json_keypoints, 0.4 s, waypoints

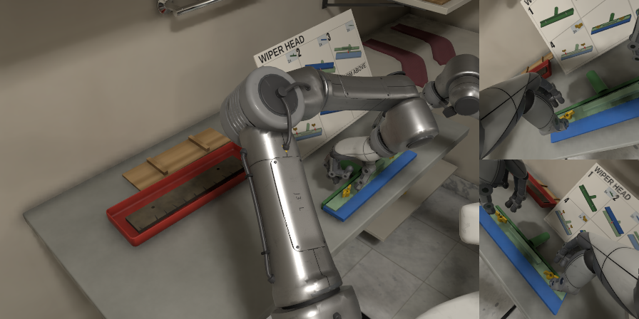R 643 -181 68, -1 0 -100, 66 75 0, 34, tips 14 26 134, 26 75 135, 7 76 136, -11 44 71. L 541 -9 68, 0 0 -100, -77 -64 0, 33, tips 15 -26 134, 25 -75 136, 7 -76 135, -11 -43 71. Base. Camera -143 410 752, 76 -18 -63, -25 -97 -2
{"right": {"points": [643.3, -180.9, 187.7, 624.7, -200.6, 67.7, 660.3, -160.5, 67.6], "thumb": [14.5, 25.8, 134.4], "index": [25.8, 75.4, 135.5], "middle": [7.0, 75.8, 135.6], "ring": [-10.6, 43.9, 71.4]}, "left": {"points": [541.0, -8.7, 187.7, 520.6, -26.0, 67.7, 561.4, 8.4, 67.7], "thumb": [14.5, -26.1, 134.4], "index": [25.4, -75.5, 135.9], "middle": [6.7, -75.8, 135.2], "ring": [-10.7, -43.2, 71.0]}, "base": [0.0, 0.0, 0.000]}

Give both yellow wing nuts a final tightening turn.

{"right": {"points": [643.3, -180.6, 172.1, 629.7, -196.4, 52.2, 655.0, -163.8, 52.1], "thumb": [15.5, 31.8, 134.4], "index": [25.8, 69.1, 135.5], "middle": [7.0, 68.7, 135.6], "ring": [-10.5, 43.9, 71.5]}, "left": {"points": [541.5, -7.5, 171.7, 525.9, -20.7, 51.7, 556.9, 5.7, 51.7], "thumb": [15.5, -32.1, 134.4], "index": [25.4, -67.0, 135.5], "middle": [6.7, -70.8, 135.2], "ring": [-10.7, -43.2, 71.1]}}
